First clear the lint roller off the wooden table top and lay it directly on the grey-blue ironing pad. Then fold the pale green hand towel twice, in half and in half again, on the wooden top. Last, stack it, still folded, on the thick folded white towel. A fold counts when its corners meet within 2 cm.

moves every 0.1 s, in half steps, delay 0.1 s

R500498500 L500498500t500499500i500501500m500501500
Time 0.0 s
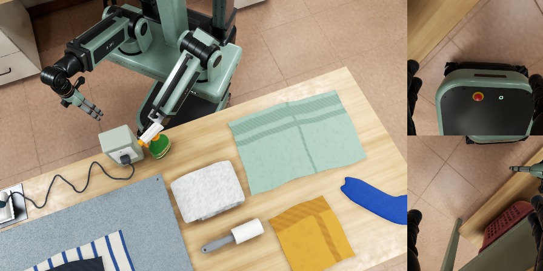C570 R374774381500600500591500458126t500425646i512574647m488574647e384723402 L431871358500600500409500542126t500575645i512426647m488426647e444797375

L495490509t500488500i500512500m500512500
L488478520500504500500
L476458537502506499500t500489500i500511500m500511500
L464438555503510497500t500492499i500511499m500511499
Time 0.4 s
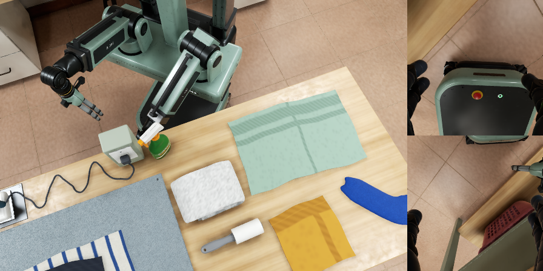C570 R374774381500600500591500458126t500425646i512574647m488574647e384723402 L430869360500600500410500543110t500565646i512437647m488437647e444796376

L455416565508512493500t500494500i500511500m500511500
L451398567513514489500t500494500i500511500m500511500
L454382553514516486500t500494500i500505500m500505500
L460372535513518489500t500493500i500505500m500505500
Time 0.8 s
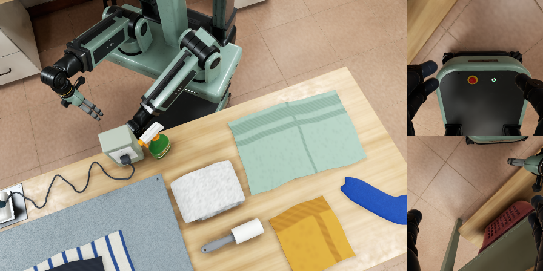C570 R374774381500600500591500459126t500425646i512574647m488574647e384723402 L422854371505600504413502549091t500557646i512449647m488449647e438786383

L467364515510518492500t500492500i500504500m500504500
L475360501507518495500t500500501i500504500m500504500
L478358494504518500500t500489501i500513500m500513500
L481358490501518504500t500498500i500501500m500501500
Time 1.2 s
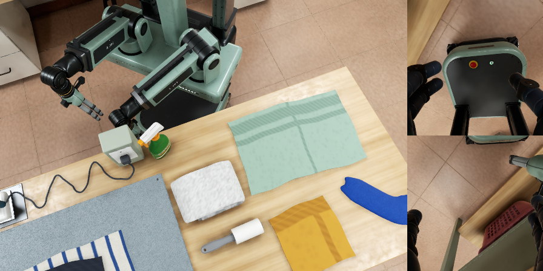C570 R374774381500600500591500459126t500425646i512574647m488574647e384723402 L417831374510599508419504558081t500552646i512453647m488453647e430769385

L483358490498518507500t500499499i500501500m500501500
L485358489497520508500t500502499i500495500m500495500
L487358490493522509500
L490358491492524512500
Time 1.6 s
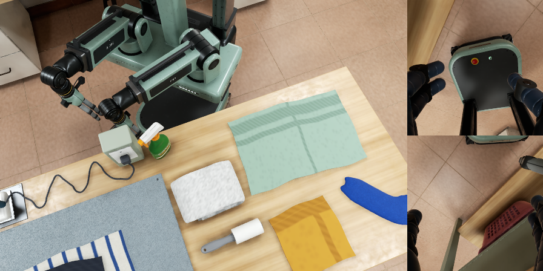C570 R374774381500600500591500459126t500425646i512574647m488574647e384723402 L414807372507600506426502567076t500549646i512455647m488455647e429750384

L493362494491524514500
L496368495491524514500i500499500m500499500
L499388496491520514500
L499414496492516512500
